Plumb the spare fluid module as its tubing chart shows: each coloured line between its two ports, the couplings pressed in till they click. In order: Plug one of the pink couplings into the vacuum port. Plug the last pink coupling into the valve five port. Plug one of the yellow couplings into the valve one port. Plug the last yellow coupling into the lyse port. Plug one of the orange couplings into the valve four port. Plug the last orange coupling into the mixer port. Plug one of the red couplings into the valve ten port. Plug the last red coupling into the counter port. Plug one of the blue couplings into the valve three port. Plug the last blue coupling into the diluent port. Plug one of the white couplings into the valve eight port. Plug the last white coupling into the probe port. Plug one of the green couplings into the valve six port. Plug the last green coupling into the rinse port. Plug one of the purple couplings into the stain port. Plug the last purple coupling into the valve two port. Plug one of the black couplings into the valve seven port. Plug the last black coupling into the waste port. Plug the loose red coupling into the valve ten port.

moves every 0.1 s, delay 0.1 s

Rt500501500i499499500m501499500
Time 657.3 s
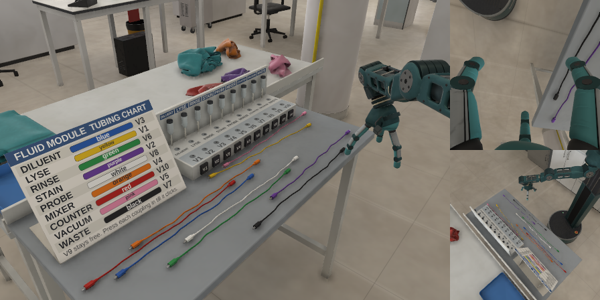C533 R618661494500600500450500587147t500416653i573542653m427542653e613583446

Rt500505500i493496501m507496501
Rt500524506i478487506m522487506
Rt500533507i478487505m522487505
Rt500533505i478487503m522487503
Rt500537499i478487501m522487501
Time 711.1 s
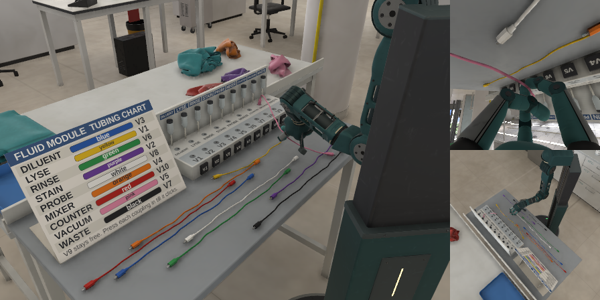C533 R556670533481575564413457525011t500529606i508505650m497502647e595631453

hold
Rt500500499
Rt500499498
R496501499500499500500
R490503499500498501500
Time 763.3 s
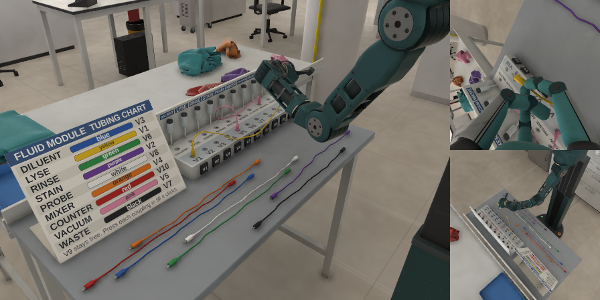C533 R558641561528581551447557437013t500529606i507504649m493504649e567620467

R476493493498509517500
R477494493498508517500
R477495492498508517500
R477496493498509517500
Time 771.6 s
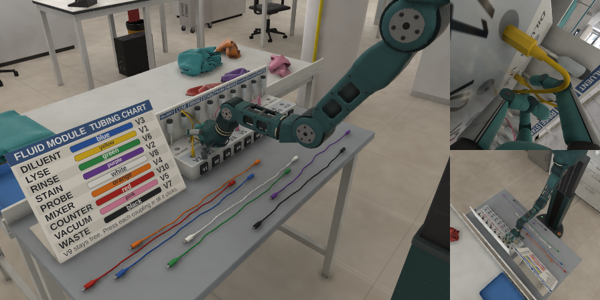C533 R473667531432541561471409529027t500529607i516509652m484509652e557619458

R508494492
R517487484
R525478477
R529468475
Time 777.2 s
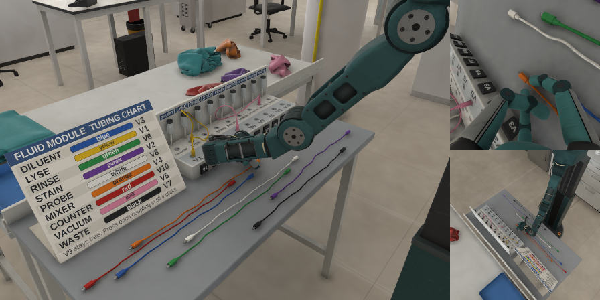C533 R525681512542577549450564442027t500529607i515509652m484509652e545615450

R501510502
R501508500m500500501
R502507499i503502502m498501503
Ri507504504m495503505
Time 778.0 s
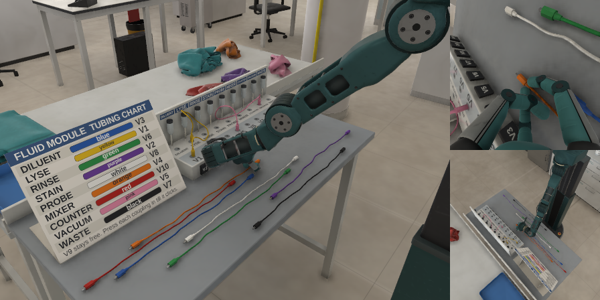C533 R525684513542576549449565443021t500529607i512507651m489507651e537608454

Ri484491490m517490489
Rm516491489
Ri490494494m511494493
Rt500500501i490495495
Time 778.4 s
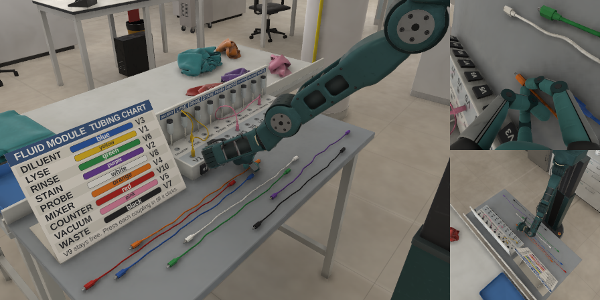C533 R525684513542576549450565443015t500529605i509505649m492505649e537609454

Ri491495495
hold
hold
hold
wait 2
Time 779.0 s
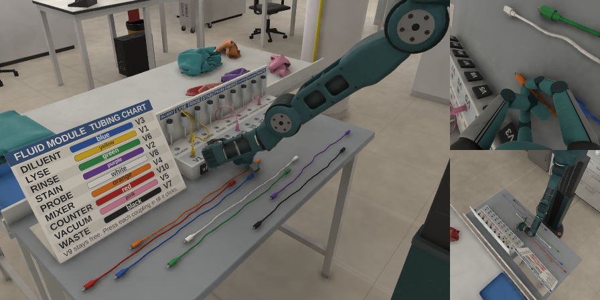C533 R525684513542576549449564443015t500529606i509505649m492505649e537608455

hold
R500496500
R500487500
R501479499i490494494
R500473498i489493493
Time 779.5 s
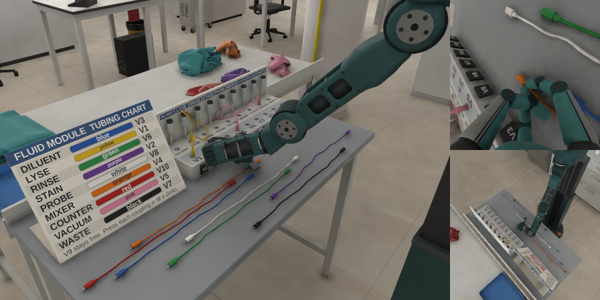C533 R525682513542577548449564442016t500529606i509505649m492505649e543613452

R500476497t500500501i488493493
R500487498i487493492
hold
hold
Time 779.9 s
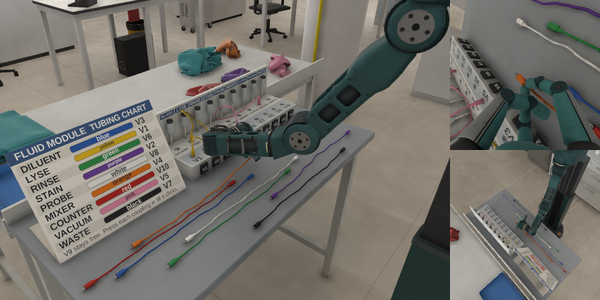C533 R525673512542577548449564442015t500529607i509505649m492505649e549618449

hold
hold
R500487500
R499472500
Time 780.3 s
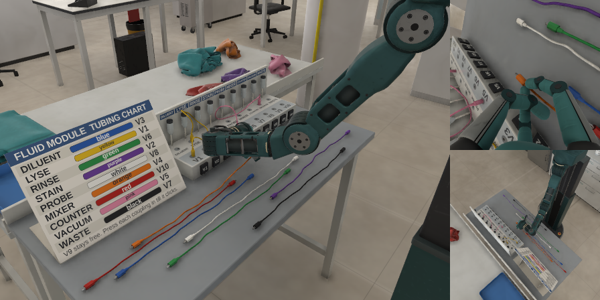C533 R525673512542577548449564442015t500529607i509505649m492505649e549618449

R500459500
R501452500
R500448502500501502500
R500449505501502504500
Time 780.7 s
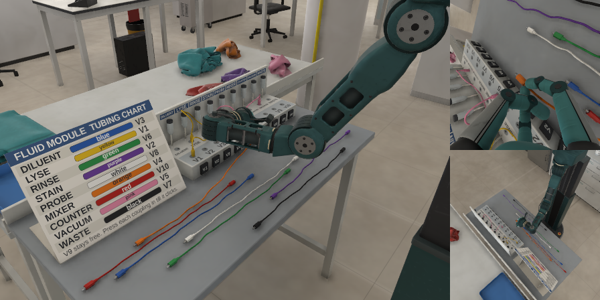C533 R525658512542577548449564442015t500529607i508505649m492505649e552620448

R499460511501502509500
R498474515501503514500
R496484518501505517500
R496490519502505518500
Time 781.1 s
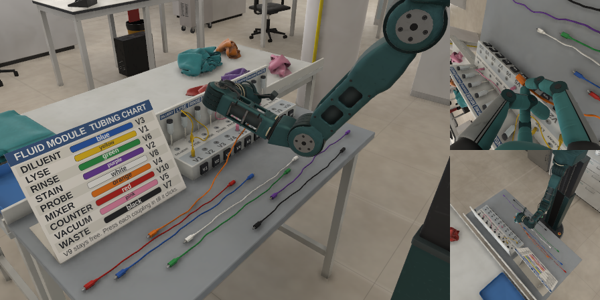C533 R524641516533582548440557444015t500529607i508505649m492505649e552620450

R496493519502505518500
R496495517501505518500
R495496516501505518500
R495498516501505518500
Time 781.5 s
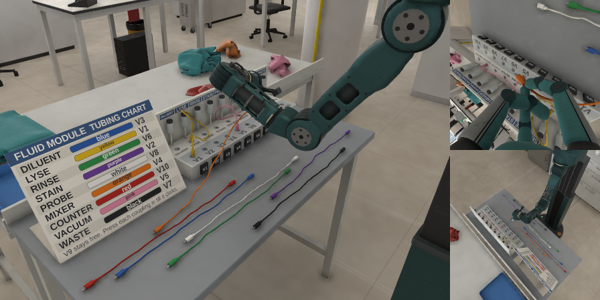C533 R522638524514587548423540450015t500529607i508505649m492505649e552618455

R495499516500506518500
R495499515500506518500
R495499513500506518500
R495500512500506518500
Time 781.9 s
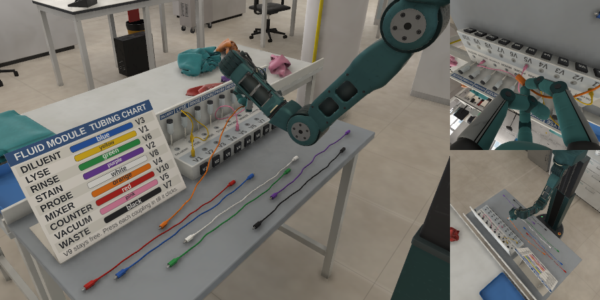C533 R519637531495588548411518458015t500529607i508505649m492505649e554618459

R495500511499507518500
R494500511499507518500
R494499510499507517500
R494499508499507517500
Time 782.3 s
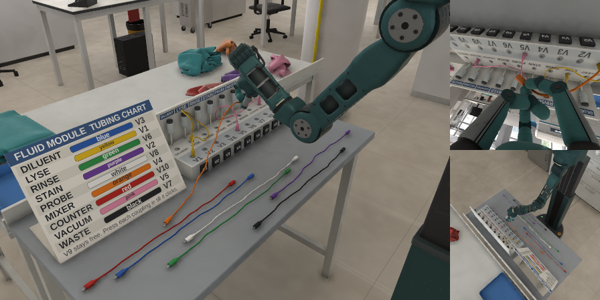C533 R516637535477584549406493467015t500529607i508505649m492505649e556618462

R494499507499508517500
R495500506498508517500
R495500504497508517500
R495499503497508517500
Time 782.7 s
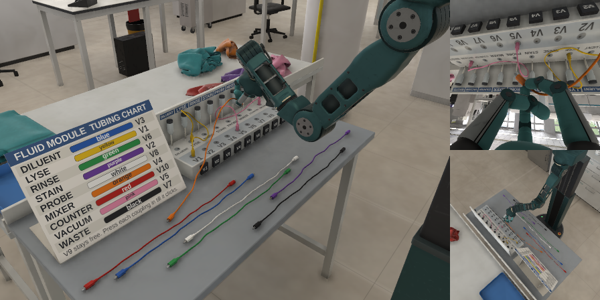C533 R513637539462577551408469478015t500529607i508505649m492505649e559618464

R494499502497509517500
R494499502496509516500
R495500500495509516500
R495501499495509516500
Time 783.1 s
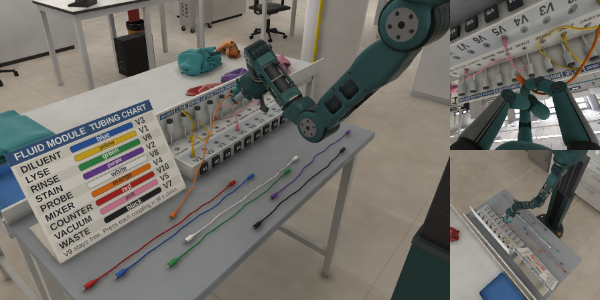C533 R510636540451569553416446492015t500529607i508505649m492505649e562619464

R496502497494509515500
R496501496494510515500
R496502494493510514500
R497504493492510514500
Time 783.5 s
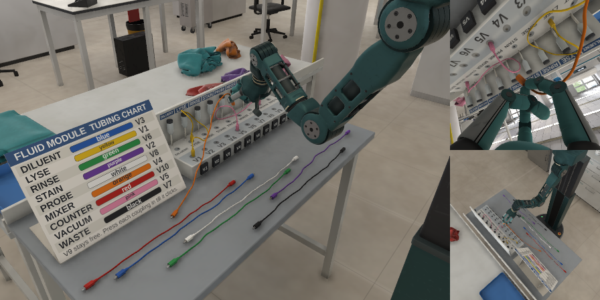C533 R508636539444561555430429508015t500529607i508505649m492505649e564620463

R497506492491510513500
R498508492491510512500
R498513492491508510500
R498521494493507508500
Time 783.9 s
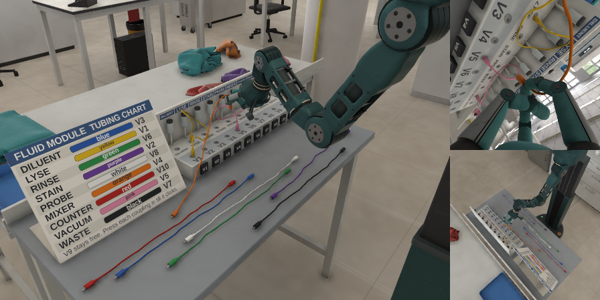C533 R507639536441557557447419527015t500529607i508505649m492505649e567622461

R497533498496504505500
R497542501498502502500
R498537503499500501500
R499528503
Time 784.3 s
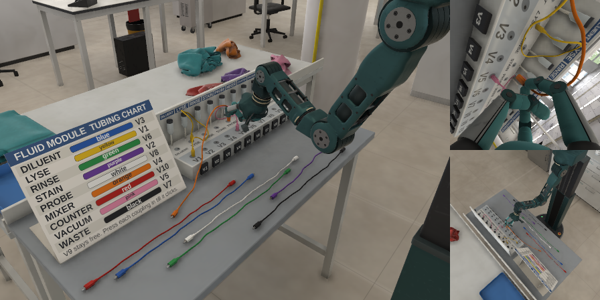C533 R506651535440556557456417536015t500529607i508504649m492505649e570624458

R499518503500500500500
R499512502
hold
R500501500
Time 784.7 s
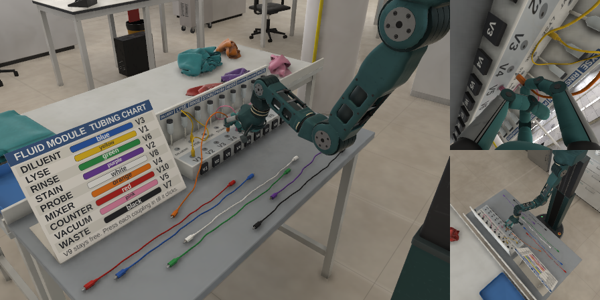C533 R505661536440556557457417536015t500529607i508504649m492505649e571625457

hold
hold
hold
R500502501497500498500
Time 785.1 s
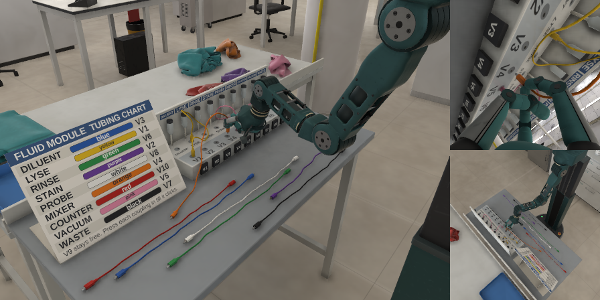C533 R505661536440556557457417536014t500529607i508504649m492505649e571625457

R500503502494500496500
R499504504495500497500
R499505504
R499505505
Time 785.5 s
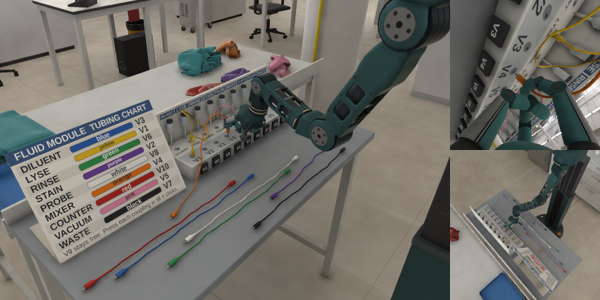C533 R505662537442562554454421541015t500529607i508504649m492505649e569623460

R499505505
R498505505
R498505505
R499504503
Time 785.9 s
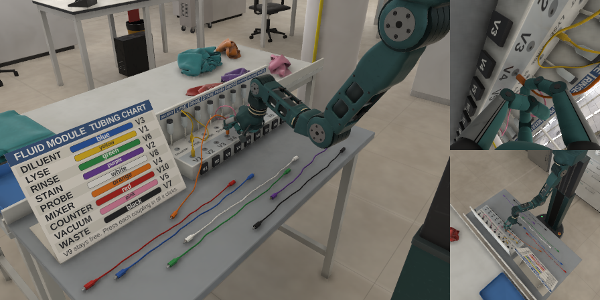C533 R505664539442562553454421541014t500529607i507504648m492504649e568622462

R501505499
hold
hold
hold
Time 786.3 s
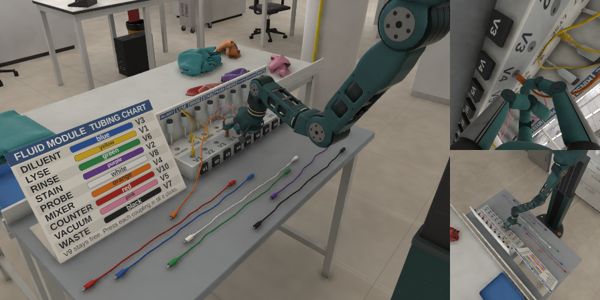C533 R504665539442561554454421541014t500529607i507504649m493504649e568622462

R500503500
hold
hold
R501506499
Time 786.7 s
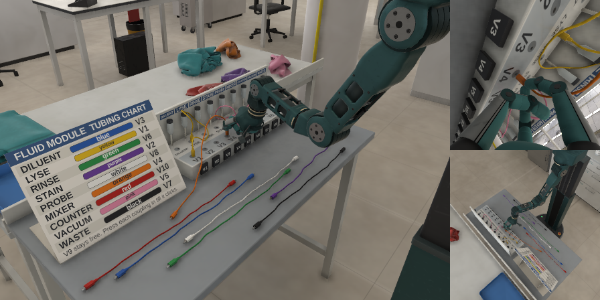C533 R504665539442561554454421541014t500529607i507504649m493504649e568622462

R501509499
R502512499
R503514498
R502513498t500500498
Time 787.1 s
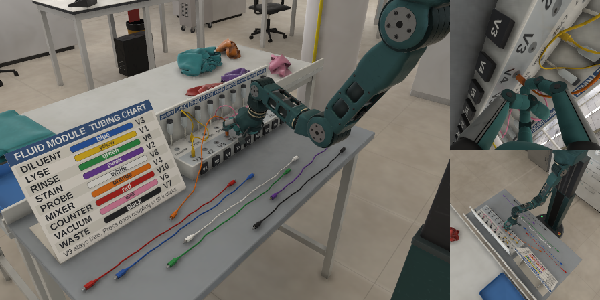C533 R504666539442561554454420540014t500529607i508504649m493504649e568622462

hold
R501508500
R500506500
R500505500t500500501
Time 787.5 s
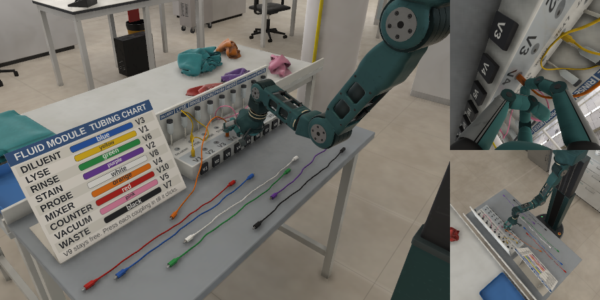C533 R505667539441560554455420540014t500529605i508505649m493504649e568622462

hold
hold
R500501501
R500497501
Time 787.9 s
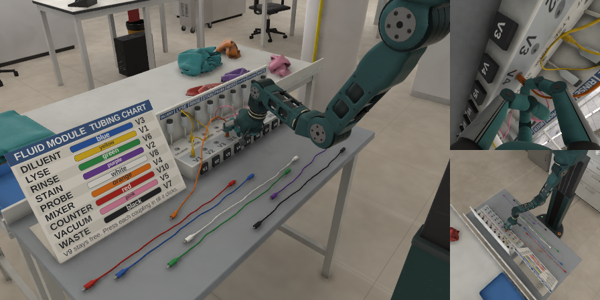C533 R505667539442561554454421540014t500529606i508505649m493504649e568622462

hold
R500497501
hold
hold
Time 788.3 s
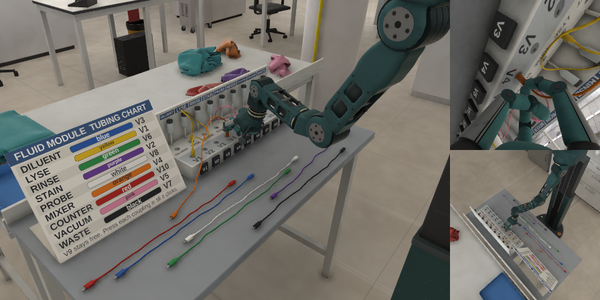C533 R505667539442562553453422541014t500529606i508504649m493504649e568622462

R500498500
Ri510506500m490506500
Rt500500501i509505499m491505499
Ri509505499m491505499
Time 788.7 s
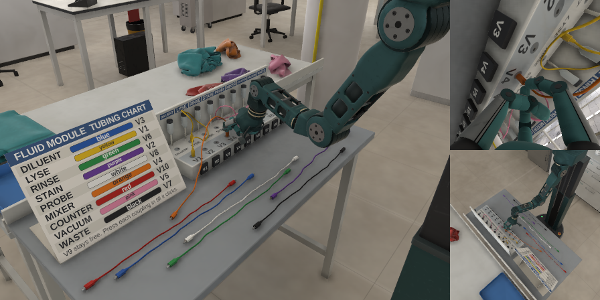C533 R504666539442562553454421541017t500529606i509505648m491505648e568622462

Ri509505502m491505502
Ri503502504m497502504
Rt500500499i499500504m500500504
Rt500500498i497498503
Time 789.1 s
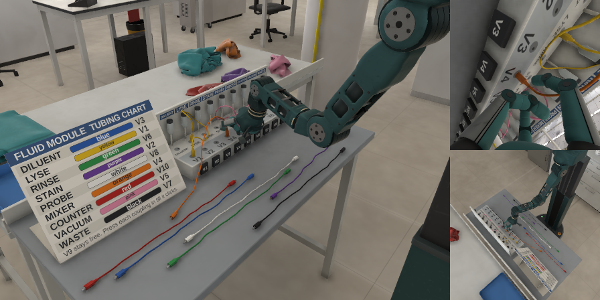C533 R505666539442562553454421541032t500529607i519511650m481511650e568622462

Rm503498501
hold
hold
R507492493t500500501
R514482486
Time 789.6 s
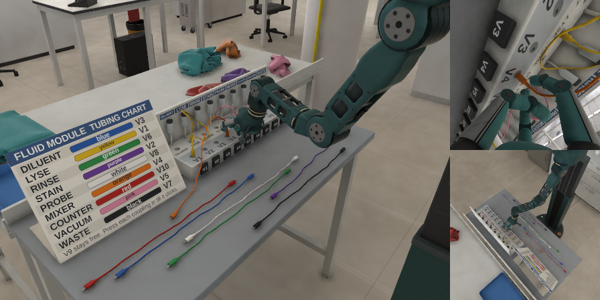C533 R505666539442562553454421541027t500530605i516509652m484509652e568622462

R521471480t500500501
R522463478500501501500t500500501
R511460479499503505500
R495461482497505508500
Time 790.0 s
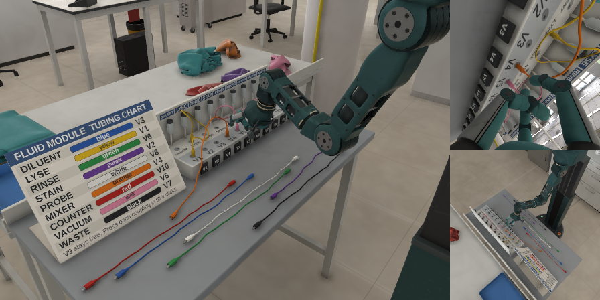C533 R512655532442562554454421541027t500530606i516509652m485509652e573625456

R478468485495507511500
R467476487493509513500
R463482486491511514500
R464485484489511512500
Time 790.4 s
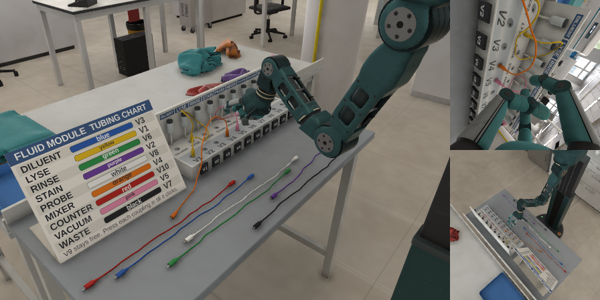C533 R505641525439556556471419550027t500530607i516509652m485509652e571625456

R467489481487510510500
R470493479485509508500
R474497479483508506500
R475499478483508505500
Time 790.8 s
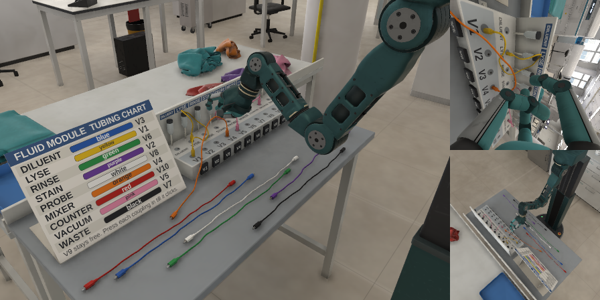C533 R491636517440558555492427567027t500530607i516509652m485509652e565623457

R478500478483508504500
R480500477482507503500
R483500477481506502500
R484500477481506501500
